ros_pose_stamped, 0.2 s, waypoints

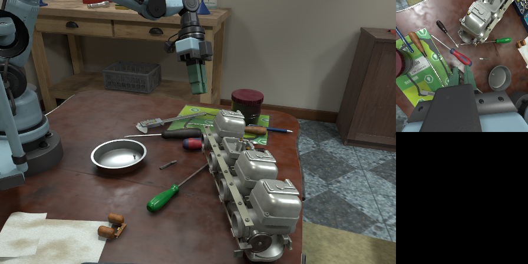R 418 -117 150, -8 -45 -89, -86 -42 29, 13. Camera 26 -741 424, 47 74 -48, 85 -52 3
pose: {position: {x: 0.4181, y: -0.1165, z: 0.1501}, orientation: {x: 0.838, y: -0.493, z: 0.082, w: 0.220}}
gripper: {position: 0.0135}

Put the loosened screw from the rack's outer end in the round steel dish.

pose: {position: {x: 0.4314, y: -0.1484, z: 0.1684}, orientation: {x: 0.723, y: -0.662, z: 0.058, w: 0.189}}
